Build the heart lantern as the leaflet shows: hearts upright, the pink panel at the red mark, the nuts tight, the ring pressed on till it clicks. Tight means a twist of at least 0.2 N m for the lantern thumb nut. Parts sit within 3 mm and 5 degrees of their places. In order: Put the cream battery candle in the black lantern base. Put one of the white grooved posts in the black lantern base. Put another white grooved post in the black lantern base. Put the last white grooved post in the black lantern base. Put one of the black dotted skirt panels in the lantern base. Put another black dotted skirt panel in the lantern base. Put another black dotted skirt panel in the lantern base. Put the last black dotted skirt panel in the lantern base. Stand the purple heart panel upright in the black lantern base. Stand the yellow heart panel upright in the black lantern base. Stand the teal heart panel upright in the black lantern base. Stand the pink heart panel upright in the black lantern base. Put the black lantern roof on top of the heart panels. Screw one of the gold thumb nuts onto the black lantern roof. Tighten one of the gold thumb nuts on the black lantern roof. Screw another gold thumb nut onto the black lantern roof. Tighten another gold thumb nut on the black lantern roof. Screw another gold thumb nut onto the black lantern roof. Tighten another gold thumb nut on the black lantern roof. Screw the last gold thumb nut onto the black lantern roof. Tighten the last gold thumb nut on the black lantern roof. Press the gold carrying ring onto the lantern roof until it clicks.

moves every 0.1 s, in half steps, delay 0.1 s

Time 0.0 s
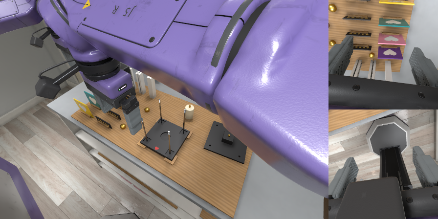C547 R476574309500600500576500436094e532518246 L417586387500600500423500564094e342542351

hold
B504500506
B513500520
B524501537
R502502508 L501504506 B529501545
B525501538
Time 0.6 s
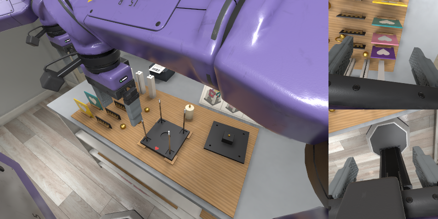C547 R475574317500600500581500441094e535518255 L411585390500600500419500559094e339542351

B514500520
hold
R498494484 L499490485
hold
hold
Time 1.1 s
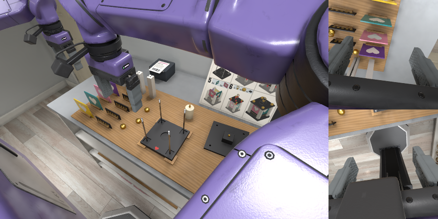C547 R474573323500600500584500445094e537518269 L406585393500600500416500555094e336542350

hold
hold
hold
hold
hold
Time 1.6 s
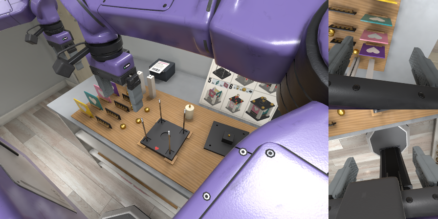C547 R475574324500600500584500445094e537518268 L406586394500600500416500555094e336542350

hold
hold
hold
R512508510500500500466 L520504501500500500460
R527518520 L538510505500500500460e527494522
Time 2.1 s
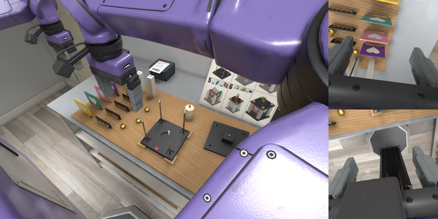C547 R475574325500600500584500445094e537518268 L406586395500600500416500555094e336542350

R537526531 L555516510500500500463e540508534
R540528534 L558518513e542532538
R538526535 L557518511e542548538
R537526531 L552516508e543550535
R540528534 L558518508e552546536
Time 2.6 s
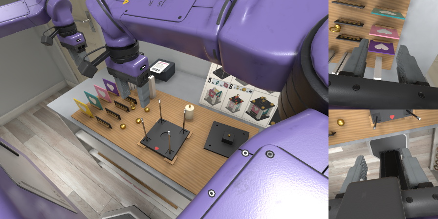C547 R483580332500600500584500445060e539521269 L418590397500600500416500555048e345547358

R556540548 L584524514e574550543
R575552564e503520509 L611532519e598556547
R588560576500498500500e502534523 L627540521e617556544
R591562579 L632540524e624550535
R591562579 L632540522e627538526
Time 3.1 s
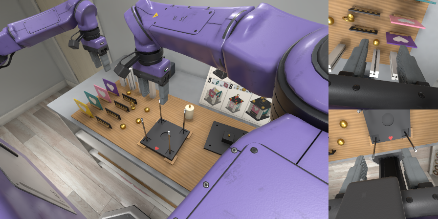C547 R496589343499600499584500446060e539525271 L437595400500600499416500555048e360556366

R588564576 L632538522502500499500e630526516
R585568573 L629538520e631516507
R581576570 L631536524e637514496
R576588566 L632536524e639504485
R570596562 L625534522e640500474
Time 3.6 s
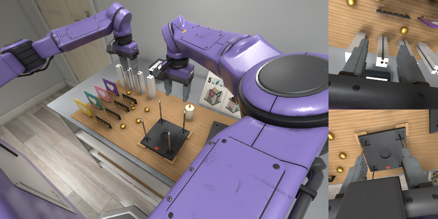C547 R514604360499600499584500446060e537535279 L465604406499600499416500554048e388562370

R563604556 L602528518
R557598549 L573518513
R544584539 L540508509
R530558529
R514532516
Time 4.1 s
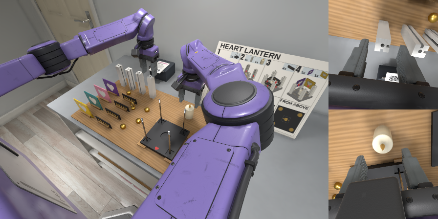C547 R527625371499600499584500446060e529552289 L483609409500600499416500555048e412561364

hold
R501502502
hold
hold
L501514502
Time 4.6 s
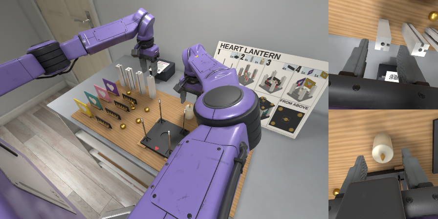C547 R528626372500600500584500446060e528553290 L483609409500600500416500555048e412561364

R498502501 L500530500500498500500
R500510500 L500552500
R500522500 L502564499
R500538500 L502570499
R498546501 L500568500500498500500
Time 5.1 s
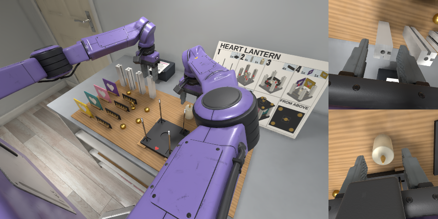C547 R528629372500600500584500446060e528555290 L483619409500600500416500554048e413566363

R498544501 L500554500
R498532501 L499538498
R500518500 L499520498
hold
L500502500
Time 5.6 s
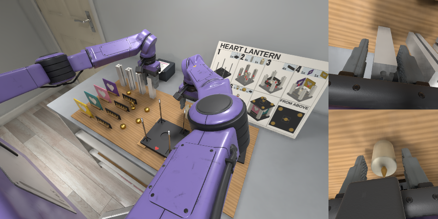C547 R528636372500600500584500446060e526559291 L483627409500600500415500553048e413570362

R500500500500500500460 L500500500500500500460
R500500500500500500460 L500500500500500500460
R500502500500500500460 L500500500500500500461
R500502500500500500490
R500502500500500500490
R500502500500500500490
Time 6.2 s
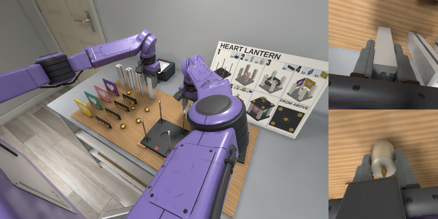C547 R528636372500600500584500446038e526559291 L483627409500600500415500553030e414570362

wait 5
R497484497 L500484500
R493468492 L502464499
R475446473 L502432495
R454438451 L502410489
R436442430 L502392478
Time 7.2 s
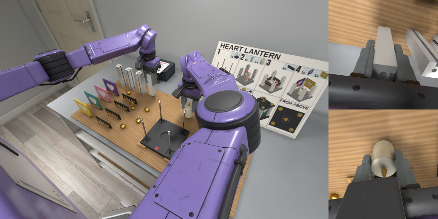C547 R524629369500600500584500446038e532553288 L484618408500600500415500553030e412566363

R425452417 L506386470
R418470411 L508384463
R415484410 L509386460
R415496410 L508386459500502500500
R422500416 L508390459
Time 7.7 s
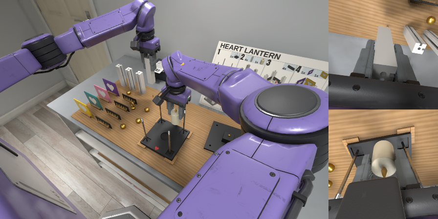C547 R508623351500600500584500446038e542544277 L485594401500600500415500553030e411554365

R440510437 L506408466
R465520462 L506434475
R486522484 L503464486
hold
hold
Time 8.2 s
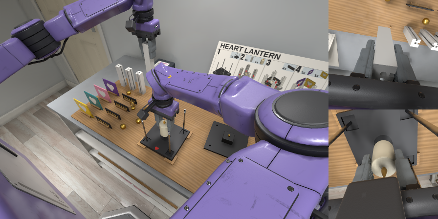C547 R500626342500600500584500446038e543544275 L486580396500600500416500554030e411547365

hold
L499498498
hold
hold
R500512500
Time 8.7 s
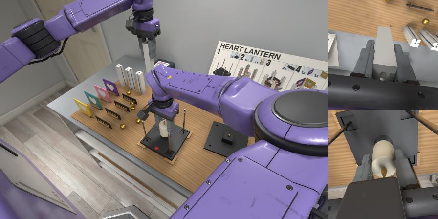C547 R500626342500600500584500446038e543544275 L486580396500600500416500554030e411547365

R500522500
R499530498
R500530500
R499526498
R500522500
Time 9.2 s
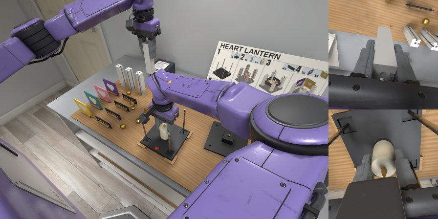C547 R500631342500600500584500446038e543546276 L486580396500600500416500554030e411547365

R500512500
hold
hold
hold
R500500500500498500517
hold
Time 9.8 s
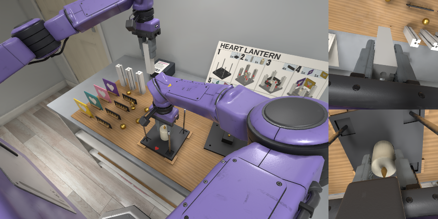C547 R500633342500600500584500446039e543548276 L486580396500600500416500554030e411547365

hold
hold
R499490498
R499472498
R506442498500504500500 L498498490500508500500
R514412497500508500500 L497498474500520500500e491510505
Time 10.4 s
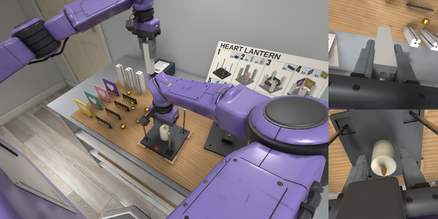C547 R500632342500600500585500447055e543547276 L486580396500600500416500554030e411547365

R531394491500518500500 L493498447500540500500
R551390483500528500500 L491498418500562500500
R571396478500538500500 L490498397499578503500
R584404473500544500500 L487498385499588503500
R596424471499550498500 L489500383499590503500
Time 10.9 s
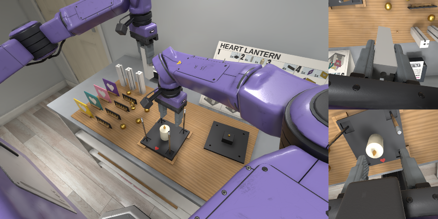C547 R507611340500600500576500435055e547537268 L485580384500600501437500578030e406549367

R609456466497558499500 L489500383498590501500
R621484464497564499500e531508433 L487500385498590501500
R627500462498566501500 L487498385498590501500
R628504461500566500500 L487498383498590501500
R628504461500566500500 L489498383498590501500
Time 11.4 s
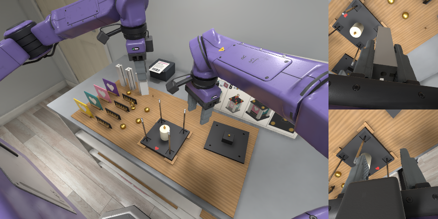C547 R533602332500600500538500408055e554535250 L483580357500600501505499600030e403548368

R627504462499566498500 L488500393498580501500
R627504462499568498500 L490500414498566501500
R627504462499566498500 L492500443498544501500
R627504462499566498500 L496500472
R613502467499558498500
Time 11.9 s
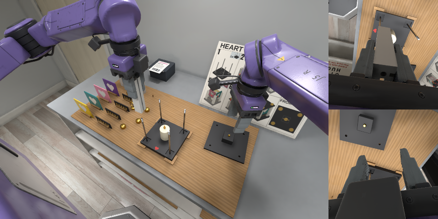C547 R558603325500600500494500400055e557537242 L481580339500600500551500586030e405547367

R590502473499548498500 L501500497500502500500
R558502483500532500500
hold
R509500497
hold
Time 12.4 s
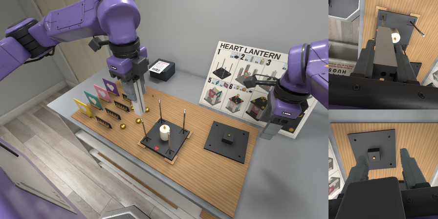C547 R576603320499600500462500408055e558539239 L481580338500600500554500584030e405547367

hold
hold
L500516500
L500530500
L498540501
L498538501499500498500
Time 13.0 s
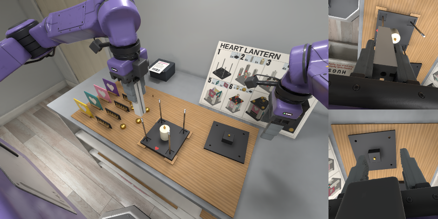C547 R576603320500600500462500408055e558539239 L481583338500600500554500584030e405550367

L498532501
L499524498
L500514500
hold
L500502500
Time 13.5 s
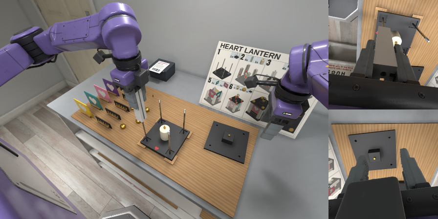C547 R576603320500600500462500407055e558539239 L481589338501600500554500584030e404553367

hold
L500500500502500499500
hold
hold
L500518500
L500538500
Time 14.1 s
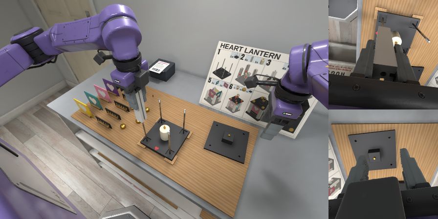C547 R576603320500600500462500407055e558539239 L481589337501600500554499584030e404553367

L500566500
L498584501
L498594501
L500598500
L500598500
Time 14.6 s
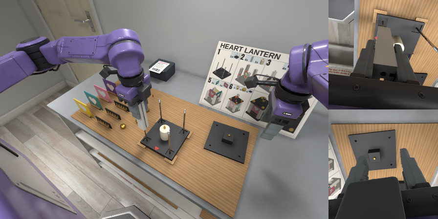C547 R576603320500600500462500407055e558539239 L481605338501600500554499584030e403563367

L500594500
L498576501
L500556500
L500536500
L500526500
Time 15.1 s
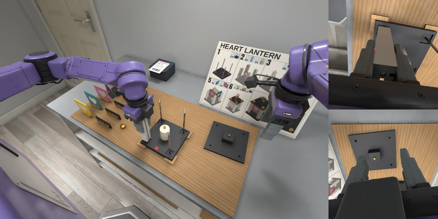C547 R576603320500600500462500407055e558539239 L481622338501600500554499584030e402572366

L500514500
hold
hold
hold
L500500500500500500517
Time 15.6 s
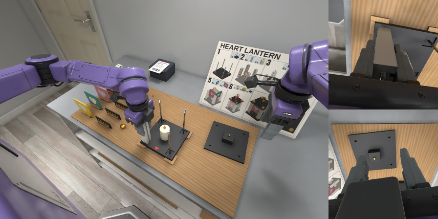C547 R576603320500600500462500407055e558539239 L481624337501600500554500584030e402572366

hold
hold
hold
L500490500
L500470500
L500440500
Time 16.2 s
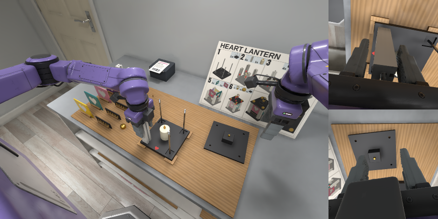C547 R576603320500600500462500407055e558539239 L481624338501600500554500584047e402572366

L498412501
L497400514
L494400534
L491424567500500500504
L486458599
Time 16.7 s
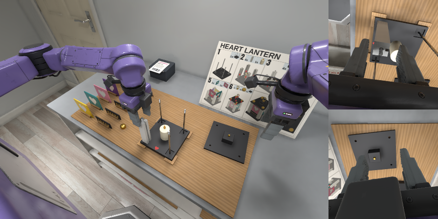C547 R576603320500600500462500407055e558539239 L480605341501600500554499584048e400561368

L484490623501500502497
L481506633
L482512635
L480512635
L480514635
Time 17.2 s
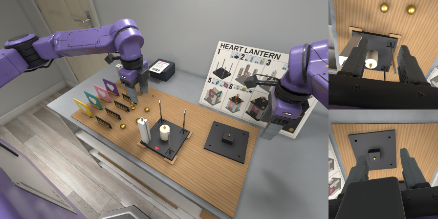C547 R576603320500600500462500407055e558539239 L476603367500600500554500584051e393557370

L480514635500498500500
L480514635
L480514637
L482514635
L482512635
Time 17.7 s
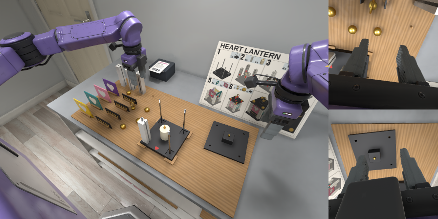C547 R576603320500600500462500407055e558539239 L472606396500600499554501584048e393556370

L485512621
L487510598
L491508563
L495504532
hold
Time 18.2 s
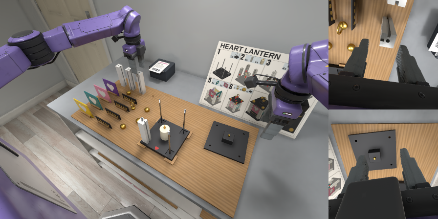C547 R576603320500600500462500407055e558539239 L468608417500600499553501584048e400555368

hold
hold
hold
L503514501
L503530501
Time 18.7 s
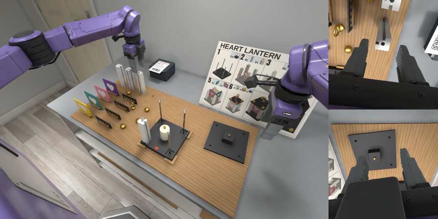C547 R576603320500600500462500407055e558539239 L468608418500600500554500584048e401555368

L502552499
L500566500
L500572500
L500570500
L502556499
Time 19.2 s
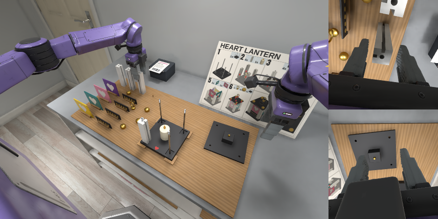C547 R576603320500600500462500407055e558539239 L469622418500600500554500584048e402562368

L502540499
L500522500
hold
hold
L499500498502500499460
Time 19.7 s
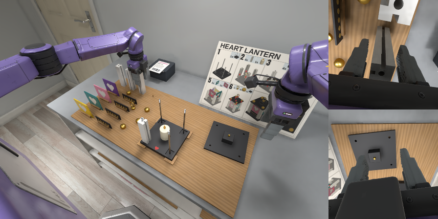C547 R576603320500600500462500407055e558539239 L469627418500600500554500584048e402564367

L499500498500500500460
L500500500500500500467
hold
hold
hold
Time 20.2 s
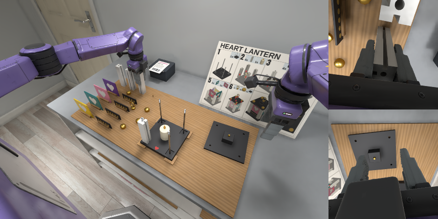C547 R576603320500600500462500407055e558539239 L469627418500600500553500585030e402564367

L500480500
L503456497
L514426480e489474504
L527412458
L546416430
L558428410
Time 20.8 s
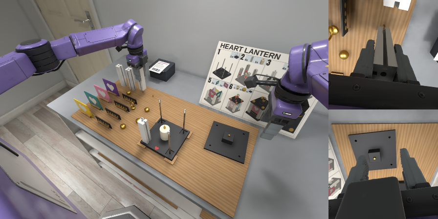C547 R576603320500600500462500407055e558539239 L471615414500600501553499585030e401559368

L569438398
L572442395
L572444395
L570444395
L570444395
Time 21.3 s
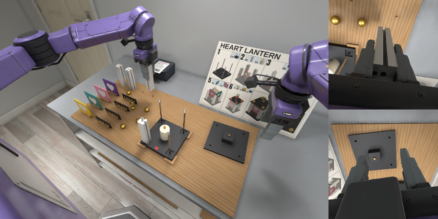C547 R576603320500600500462500407055e558539239 L486602393500600501553500585030e408554366

L569442393500502500500
L571444393
L572444395
L570444395
L570444395
